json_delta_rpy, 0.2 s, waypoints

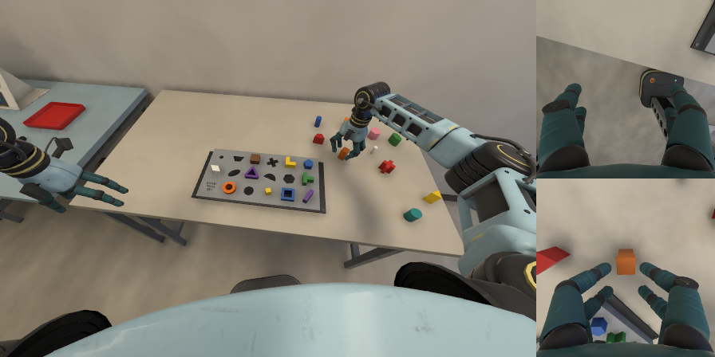R 548 -353 50, 0 0 -100, -79 -61 0, 36, tips 19 -26 131, 19 26 130, -19 26 130, -19 -26 130. L 378 398 165, 0 0 -100, 0 -100 0, 112, tips 19 66 131, 19 -66 131, -19 -66 131, -19 66 131. Base. Camera 123 -8 562, 55 -7 -83, -13 -99 0

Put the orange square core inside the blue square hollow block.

{"right": {"position": {"x": 0.2, "y": 0.3, "z": -7.6}, "rotation": {"roll": 0.0, "pitch": -0.1, "yaw": 0.0}, "grip": 0.35, "thumb": {"thumb_x": 0.2, "thumb_y": -1.7, "thumb_z": 1.2}, "index": {"index_x": 0.0, "index_y": 1.5, "index_z": 1.1}, "middle": {"middle_x": 0.0, "middle_y": 1.0, "middle_z": 0.5}, "ring": {"ring_x": 0.0, "ring_y": -0.8, "ring_z": 1.2}}, "left": {"position": {"x": -0.1, "y": -0.1, "z": 0.1}}, "base": {"forward": -0.7, "left": 0.3, "turn_left": 0.0}}
